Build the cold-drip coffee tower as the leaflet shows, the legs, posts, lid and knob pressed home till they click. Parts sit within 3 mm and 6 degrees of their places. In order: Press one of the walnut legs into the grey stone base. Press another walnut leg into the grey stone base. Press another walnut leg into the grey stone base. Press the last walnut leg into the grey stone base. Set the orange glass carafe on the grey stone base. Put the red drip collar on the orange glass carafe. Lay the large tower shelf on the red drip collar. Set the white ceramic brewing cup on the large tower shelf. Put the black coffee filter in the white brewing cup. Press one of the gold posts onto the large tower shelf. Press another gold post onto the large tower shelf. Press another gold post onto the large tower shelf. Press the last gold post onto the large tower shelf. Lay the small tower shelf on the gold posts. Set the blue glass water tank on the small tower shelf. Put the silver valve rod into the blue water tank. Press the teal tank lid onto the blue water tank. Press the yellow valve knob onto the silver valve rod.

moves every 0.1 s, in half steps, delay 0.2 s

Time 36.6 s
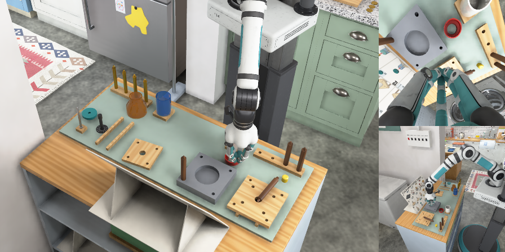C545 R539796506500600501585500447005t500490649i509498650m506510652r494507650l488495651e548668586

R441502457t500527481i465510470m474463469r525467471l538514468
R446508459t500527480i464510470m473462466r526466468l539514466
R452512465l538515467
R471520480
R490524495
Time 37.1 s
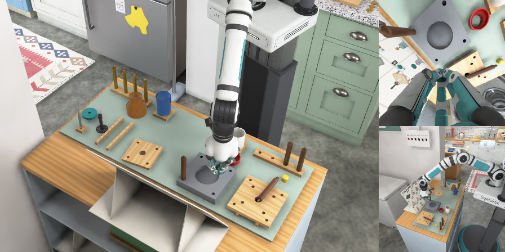C545 R524797494500600501584500446000t500492647i506499648m505508651r496503650l491495650e541680580

R500516502
hold
hold
hold
hold
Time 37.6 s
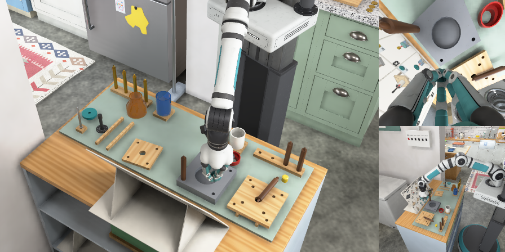C545 R521801492500600500584500447000t500492647i506499648m504508651r496503650l491495650e539686578

Rt500496499i502498500m498495498r501501500l500502499
Rt500492500i505497501m504504502r498506502l494500501
Rt500492500i506498501m504504502r498506502l494500501
Rt500491499i506498501m504505502r498506502l493500501
Rt500491499i506498501m504505502r497505502l494499501
Rt500491499i506498501m504505502r497505502l494499501
Rt500490499i506498500m504505501r496505501l494498500
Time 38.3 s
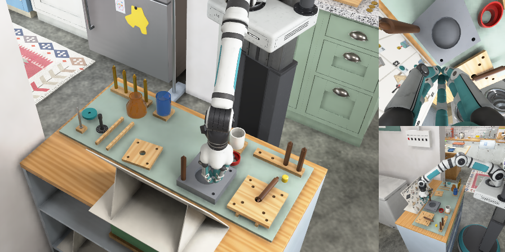C545 R521801492500600500584500446013t500483647i512496649m509512653r494508652l484494651e539686578

Rt500488500i506498500m504505501r496505501l494498500
Rt500489500i506498500m504505501r496505501l494498500
Ri506498500m504505502r496505501l494498500
Ri506498500r496505501l494498500
Ri506498499m503505501r496505500l494498499
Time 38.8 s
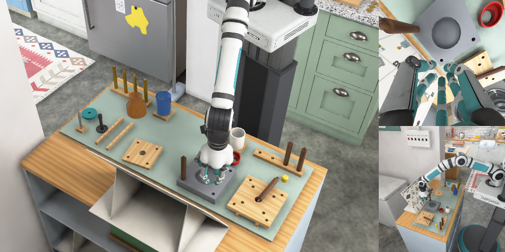C545 R521801492500600500584500446032t500466646i520493650m511515654r489515653l476492652e539686578

Ri506498500m503505501r497505501l494498500
R512498501500502500500i506498499m503505501r497505500l492498500
R526500500i506498500m504505501r497505500l491497501
R540502500500504500500i507498500m504505501r496505500l491497501
R548502499t500501500i508497500m504505500r496505499l491497500
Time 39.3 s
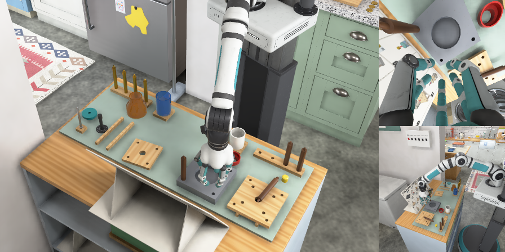C545 R522801491500600500584500446045t500463646i528491649m516522656r484522654l467489651e539686578

R552502499500504500500t500503498i508497500m504505500r496505499l491497499
R554502501500504500500t500505497i509497500m504505500r496505499l491497499
R552502501500504500500i510497500m504505500r496505499l490497500
R552502499498504498500t500504498i510497500m503505500r497505499l489497500
R552502499498504498500i510497500m503505500r497505499l489497499
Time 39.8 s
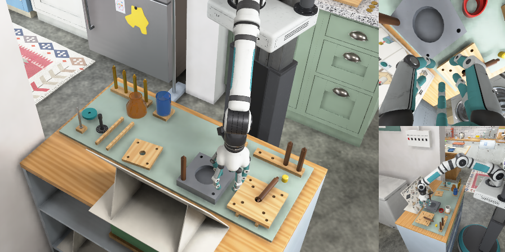C545 R535803491500600501582501443055t500466645i539487649m521529657r479529653l454485651e545686577

R552502499500504500500t500499500i510497499m503505499r497505498l491497498
R550502499500504500500t500496502i510497499m504505499l491497498
R552504499500504500500t500494504i510497499m504505499r499501498l490497498
R552506499500504500500i510497499m504505499r501498498l490496498
R550510499500506500500i508498499m504505499r502497498l490497498
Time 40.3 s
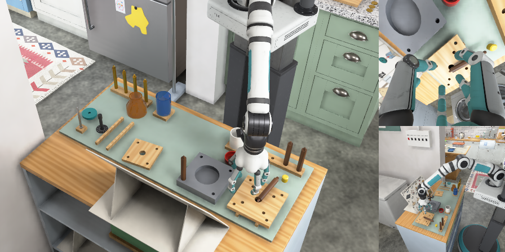C545 R549804490500600500580500440064t500468643i554483648m526536656r475535651l440481650e552686576

R540522502m504505499r503496498l493497498
R528534502i502499499m503504498r503496497
R514532501m501502499r502497498
R506522502m499499499
R502512504m498497499
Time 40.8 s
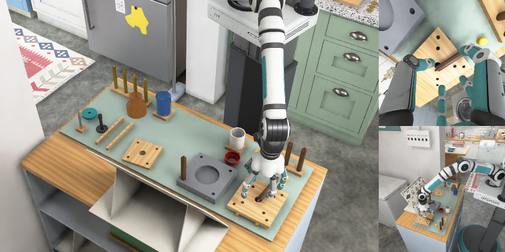C545 R561809489499600501578501437070t500463647i564480647m531543654r477531648l427476647e558690575

hold
Rm498497499
Rm498497499
Rm498497499
Rm498497499
Rm498497498
hold
Rt500506500m498497498r501498500
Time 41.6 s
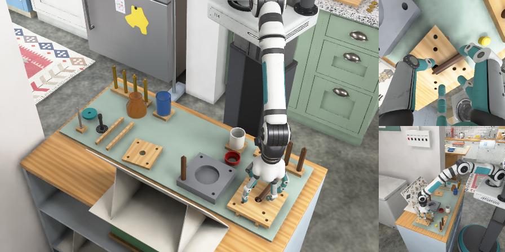C545 R562813489500600500578501437063t500463647i564479647m527536651r478530647l427476647e558693574

Rm496495498
Rm496495498
Rm496495498
Rm497497498
hold
hold
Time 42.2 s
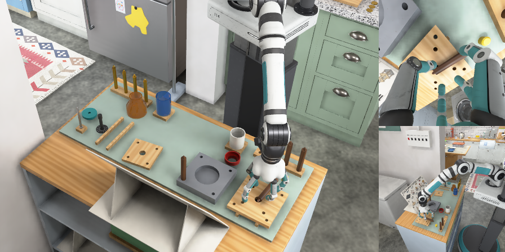C545 R562813489500600500578501437053t500469647i564479647m522530648r479528647l427476647e558693574

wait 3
R498502504
R498506504
R498512504
R498514504
R500516504
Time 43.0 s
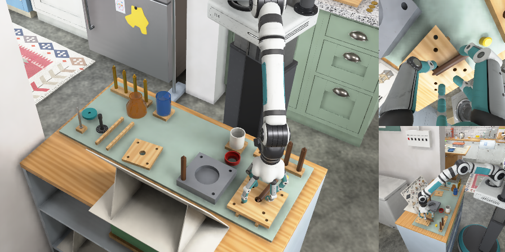C545 R561814489500600500578500437051t500469647i564479647m520528647r479528647l427476647e558693574

R500518502
R500518502
R498516504
R498512504
R500506504
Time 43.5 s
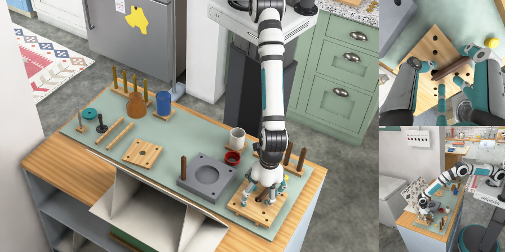C545 R561820489500600501578501437051t500469647i564479647m520528647r479528647l427476647e558697573

R500502504
hold
Rm501500500
Rm502499500
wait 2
Rt500509502
Rm496495501r504495501
Rt500509501
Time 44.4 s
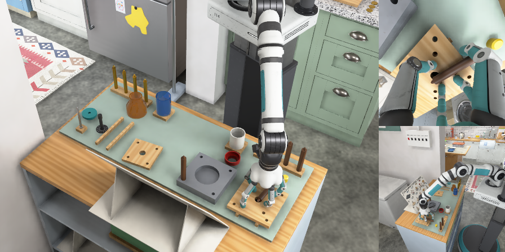C545 R561821489500600500578500437051t500469647i564479647m521527647r480528647l427476647e558698572

Rt500510500m496496501
Rt500510500
Rt500510499
Rt500511498
Rt500511497
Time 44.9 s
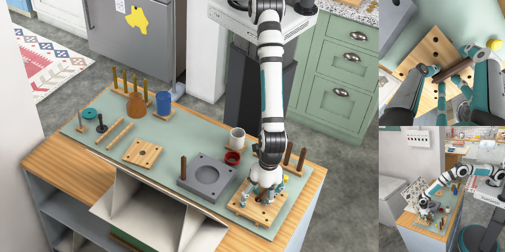C545 R561821490499600501578501437034t500483649i564479647m517523648r483523648l427476647e558698572

Rt500512496
Rt500511495
hold
Rt500507494r500498500
Rt500502496
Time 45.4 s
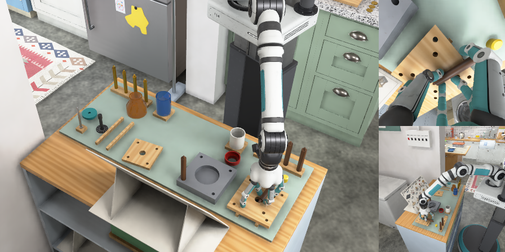C545 R561821489500600500578500437027t500494647i564479647m517523648r484524648l427476647e558698572

Rt500496498
hold
Rt500499502
Rt500503501r500499500
Rt500509498m500501500
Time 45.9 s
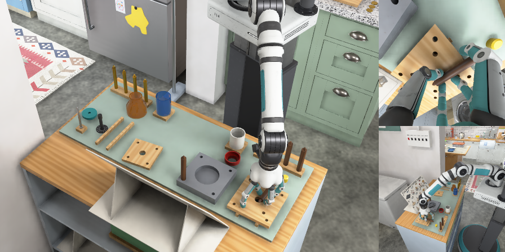C545 R561821489500600500578500437028t500491645i564479647m517523648r484524648l427476647e558698572

Rt500508498
hold
Rt500504498m500499500
hold
Rt500508493m496494500r503493500
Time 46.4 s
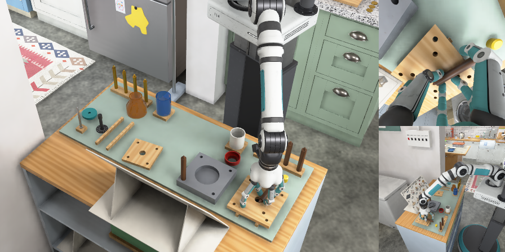C545 R561821489500600500578500437028t500494647i564479647m517524648r484524648l427476647e558698572

Rt500512490m497495501r502494501
Rt500512490
Rm498495499
Rt500509493m498494498r502493498
Rt500508495
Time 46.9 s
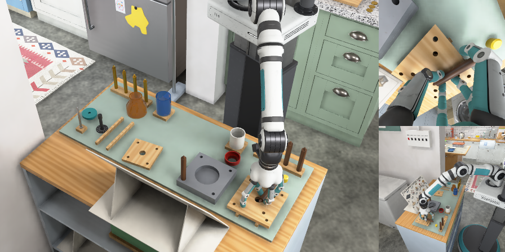C545 R561821489500600500578500437026t500496644i564479647m516524650r484524650l427476647e558698572

Rm498493498
hold
hold
hold
hold
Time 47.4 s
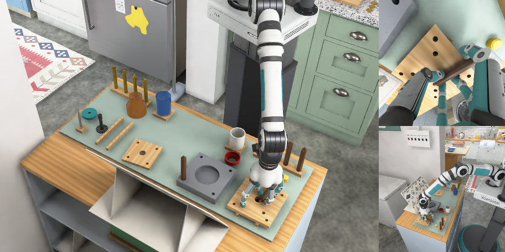C545 R561821489500600500578500437025t500496644i564479647m516524650r484524650l427476647e558698572

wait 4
R500498502
R498494502
R500488502
R500482504
R500480504
R500482504
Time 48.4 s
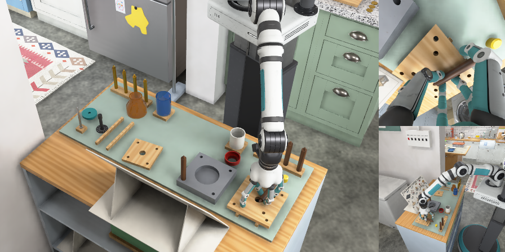C545 R561820489500600501578500437026t500496643i564479647m516524650r484524650l427476647e558698572

R500484504
R500484504
Rt500508495
hold
hold
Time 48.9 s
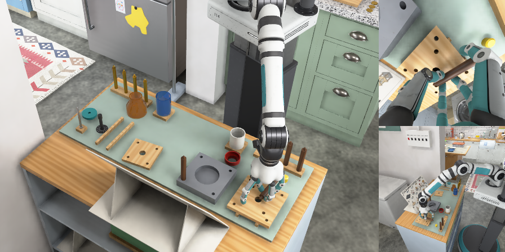C545 R561816489500600500578500437026t500496643i564479647m516524650r484525650l427476647e558694573

hold
hold
Ri486505500
R500496502
Ri487504500
Ri489503500
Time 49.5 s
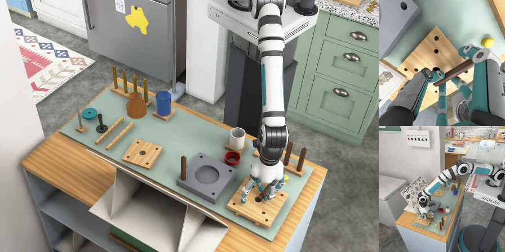C545 R561815489500600500578501437026t500496643i558481647m516524650r484524650l427476647e558694573

R500498504i490503500
Ri490503500r502493498
Rr502493499
hold
hold
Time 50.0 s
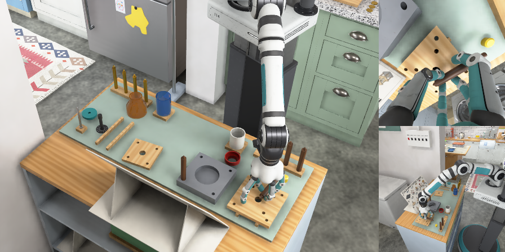C545 R561815489500600500578501437026t500496644i542486647m516524650r484525650l427476647e558694573

hold
R500482504
R500464504
R500446502
R498436502
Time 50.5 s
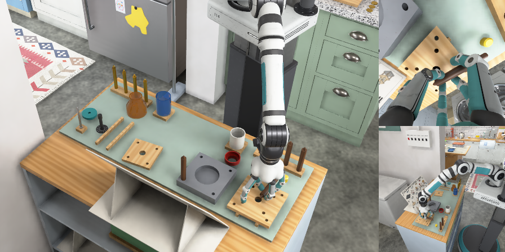C545 R561813489500600500578500437026t500496644i539487647m516524650r484525651l427476647e558693574

R498432502
R496434504498500500500
R478448497490500499500
R457466490482502499500
R443476489478504501500
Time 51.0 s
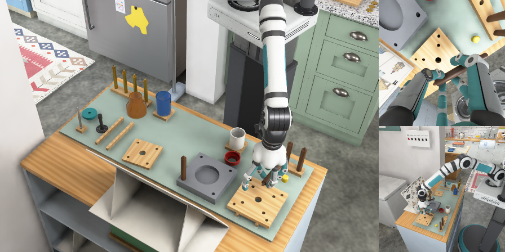C545 R560797489500600498578499437026t500496644i539487647m516524650r484525651l427476647e558683578

R439476490476504501500
R439476492474504504500
R440476494474504504500
R440474496474504504500
R440472498476504505500
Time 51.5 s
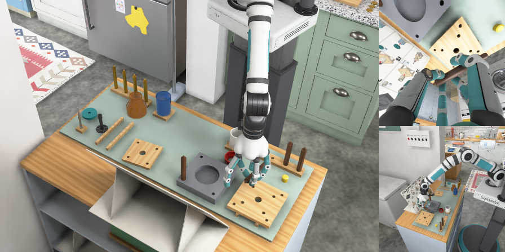C545 R544791485498597477576486436026t500496644i539487647m516524650r484525651l427476647e551672583

R440470504476504507500
R440468510476504507500
R441468512476502507500
R441468514476504507500
R445468513478504507500
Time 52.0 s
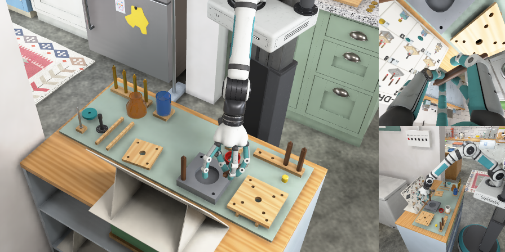C545 R528783484493589456575476438026t500496644i539487647m516524650r484525651l427476647e545664590

R447466515478504507500
R445464519479504509500
R445464523479504509500
R447464525481504509500
R450464527481504509500
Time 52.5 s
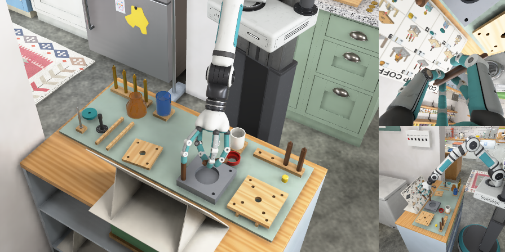C545 R512774486485578439575468441026t500496644i539487647m516524650r484525651l427476647e540657597

R450458529481504511500
R452454531481506511500
R456454533481506511500
R460456534481506511500
R462456538483504513500
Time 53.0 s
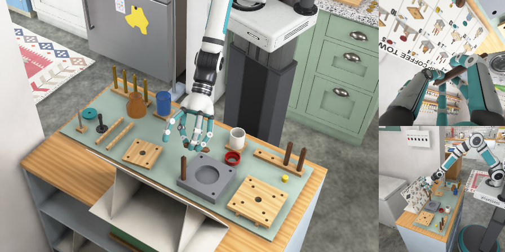C545 R499763493475563427575465444026t500496644i539487647m516524650r484525651l427476647e537650605

R466458540483504515500
R472456542483500517500
R478456541485496519500
R488458539487490521500
R498462536487486521500
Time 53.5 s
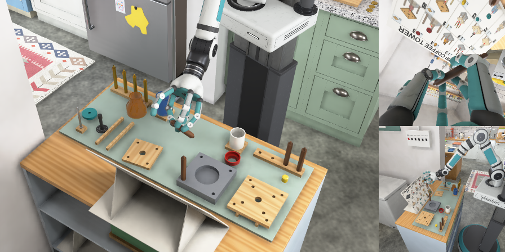C545 R489751502466547418579467449026t500496644i539487647m516524650r484525651l427476647e536645614

R504466534489484521500
R512470531491484521500
R520470529491482519500
R526470529491480517500
R530470530491478517500
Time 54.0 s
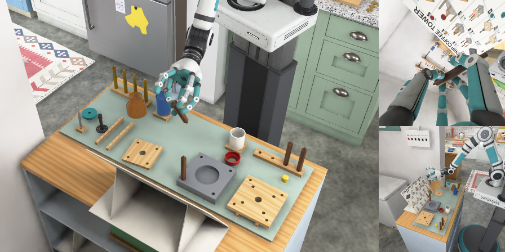C545 R490742511471532410590479463026t500496644i539487647m516524650r484525651l427476647e536640621

R532472534489478517500
R536472536489478517500
R540472536489478515500
R542470540487480513500
R539468546487482511500
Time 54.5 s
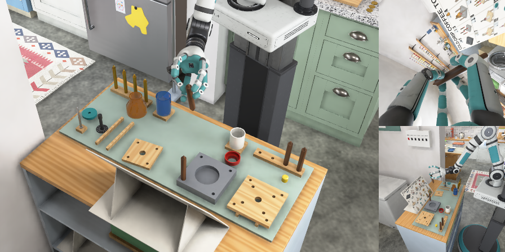C545 R499734519486519403598491484026t500496644i539487647m516524650r484525651l427476647e537637628

R535468550484484509500
R531468550484488507500
R520472541486492505500
R512478529490496503500
R505488516494498500500
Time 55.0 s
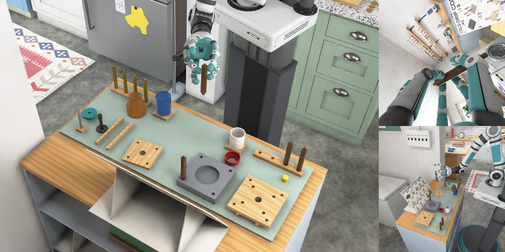C545 R509725531498506400600499498026t500496644i539487647m516524650r484525651l427476647e540634636

hold
R498498502
hold
hold
hold
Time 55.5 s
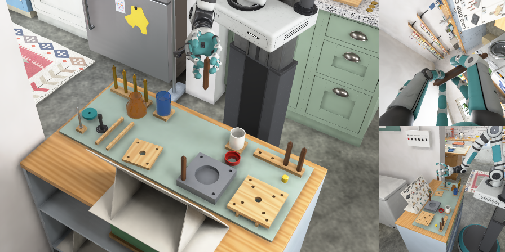C545 R510723533499502400600499499026t500496644i539487647m516524650r484525651l427476647e540634638

R500500504
R500506504e500508500
R500514504e500518500
R498524504e502526502
R498530504e502534502
R500538504e500540500
R500544504e496544494
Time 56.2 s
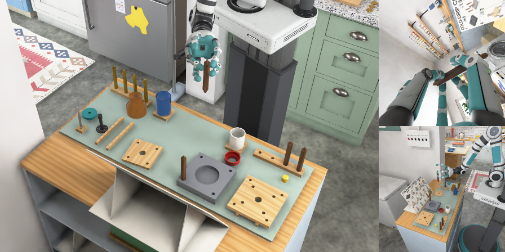C545 R510727533499502400600499499026t500496644i539487647m516524650r484525651l427476647e540637638

R500550502e493546488
R498544502e496544494
R500542504e498542498
R500540504e500542500
R500540504e500542500
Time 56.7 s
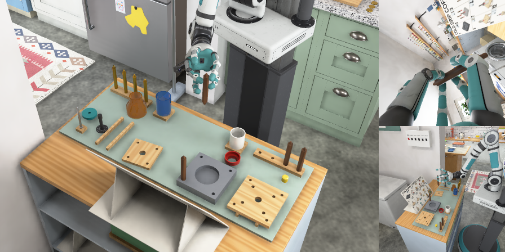C545 R510739533499502400600499499026t500496644i539487647m516524650r484525651l427476647e539649636

R498536504e502540502
R498538504e500540500
R500538504e500540500
R500536504e502540502
R500538504e500540500
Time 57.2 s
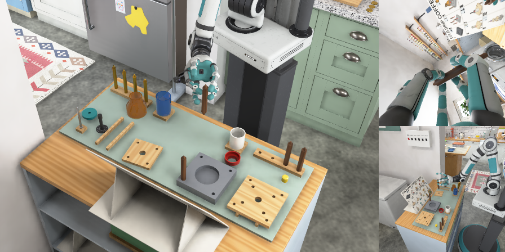C545 R510751533499502400600499499026t500496644i539487647m516524650r484525651l427476647e539660636

R500538504e500540498
R500538502e500540500
R500536502e502540502
R500538504e500540500
R498536504e500540500
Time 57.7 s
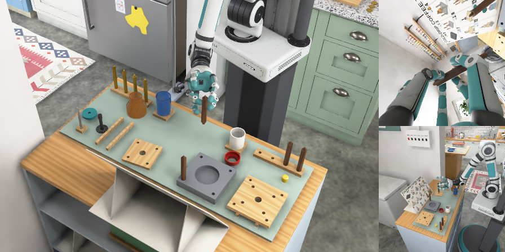C545 R510762533499502400600499499026t500496644i539487647m516524650r484525651l427476647e539671636

R498536504e502540502
R500536502e502540502
R500538502e500540500
R500538504e500540500
R500540504e500540500
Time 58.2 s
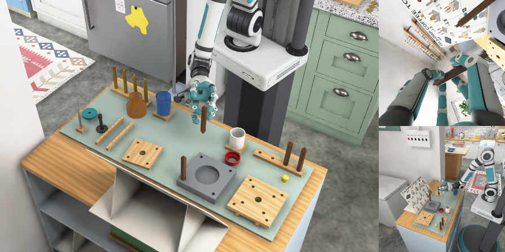C545 R510772533499502400600499499026t500496644i539487647m516524650r484525651l427476647e539682636

R500540504e500542500
R498540502e500542500
R498538502e502542502
R500538502e502542502
R500534504e504540506
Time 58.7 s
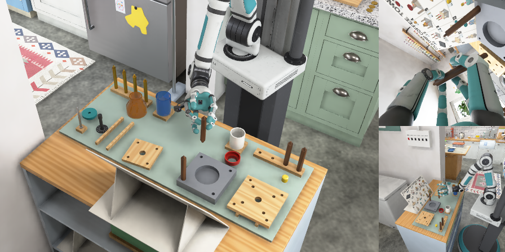C545 R510784533499502400600499499026t500496644i539487647m516524650r484525651l427476647e539693636

R500528504e509538512
R500520504e506528508
R500510504e502514502
hold
hold
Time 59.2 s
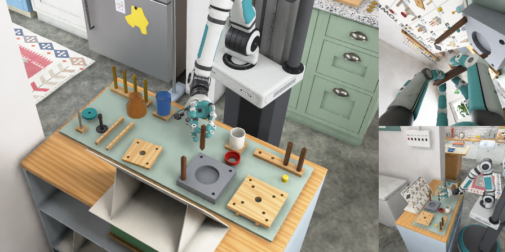C545 R510793533499502400600499499026t500496644i539487647m516524650r484525651l427476647e540703638

R500500502
hold
hold
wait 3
R498502502
R498504502498500500500
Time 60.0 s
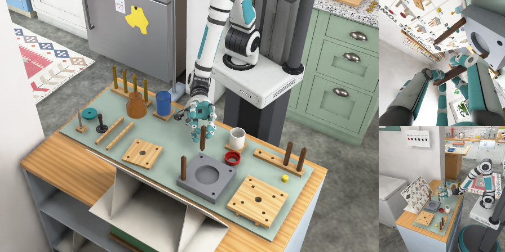C545 R510793533499502400600499499026t500496644i539487647m516524650r484525651l427476647e540704638

R498508502
R498510502
R500512502498500500500
R500512500
R500514500498500500500
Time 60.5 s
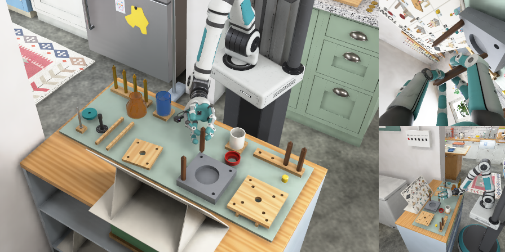C545 R510795533499502400600499499026t500496644i539487647m516524650r484525651l427476647e539705635

R500512502498500500500
R500508502
R500506502498500500500
hold
R498500502
